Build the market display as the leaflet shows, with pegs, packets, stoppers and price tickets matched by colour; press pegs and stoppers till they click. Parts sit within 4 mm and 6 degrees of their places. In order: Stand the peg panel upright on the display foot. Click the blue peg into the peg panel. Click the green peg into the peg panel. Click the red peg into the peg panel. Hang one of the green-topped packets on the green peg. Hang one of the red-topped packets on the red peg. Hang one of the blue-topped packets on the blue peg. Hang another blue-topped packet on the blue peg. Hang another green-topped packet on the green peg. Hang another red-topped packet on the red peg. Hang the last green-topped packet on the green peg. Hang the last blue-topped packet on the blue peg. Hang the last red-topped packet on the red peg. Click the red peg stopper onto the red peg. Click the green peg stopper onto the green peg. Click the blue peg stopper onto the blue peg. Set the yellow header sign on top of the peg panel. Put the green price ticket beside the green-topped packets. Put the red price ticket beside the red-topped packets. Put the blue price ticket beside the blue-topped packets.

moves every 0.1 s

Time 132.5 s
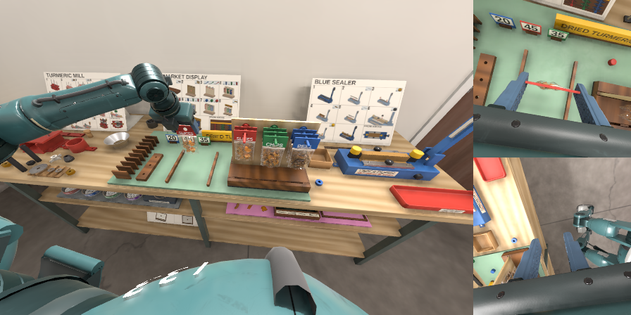C542 R599544291501600499490499401035e626517228 L451576369506586551599500490069e385540303 E514542

L543492456e516492515
L544492456e522490519
L544493456e528491522
L545494458e533490524
L546494465
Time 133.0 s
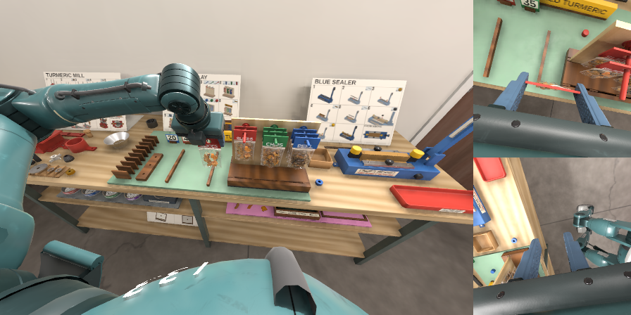C542 R599544291501600499490499401035e626517228 L477571344506586550599499489069e398535314 E514542

L547495473
L546498487
L543499498
L533500504
L522500505
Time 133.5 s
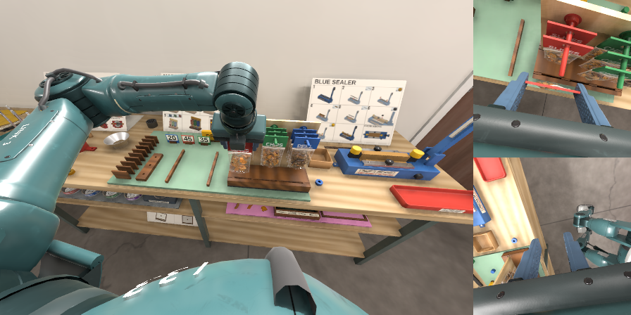C542 R599544291501600499490499401035e625517228 L499570340505587550599500490069e422532324 E514542

L510500504500500499500
L503500502
hold
hold
L501502508
L501503515
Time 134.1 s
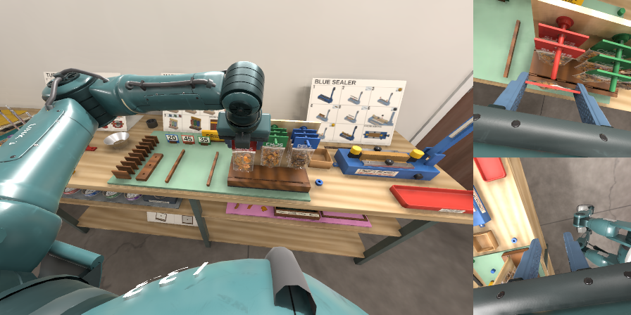C542 R599544291501600499490499401035e626517228 L500570342506586550599499490069e424533325 E514542

L501502519e499500500
L502500519e501499500
L502499514e500499500
L501500507
L500499503
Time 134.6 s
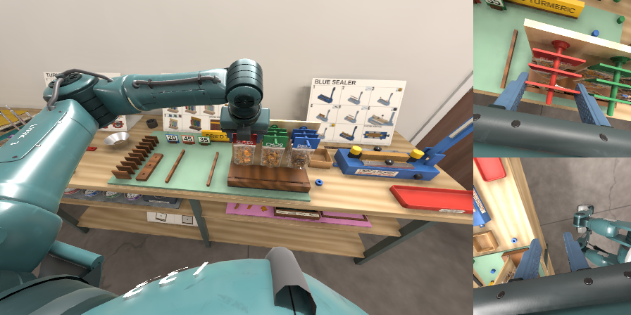C542 R599544291501600499490499401035e626517228 L501571349506587550599499490069e424533325 E514542

hold
hold
hold
L500500500500499500514
L500500500500499500510
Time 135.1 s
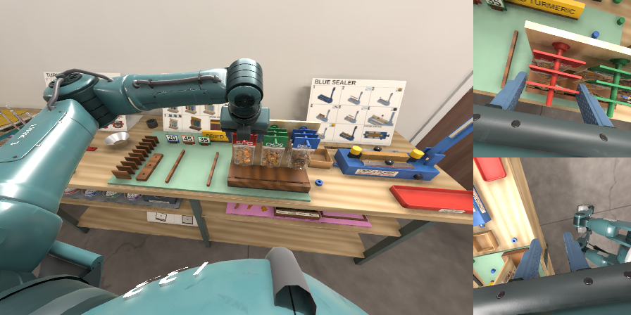C542 R599544291501600499490499401035e626517228 L501571350506587550600499490079e424533325 E514542

hold
hold
hold
hold
L500496496
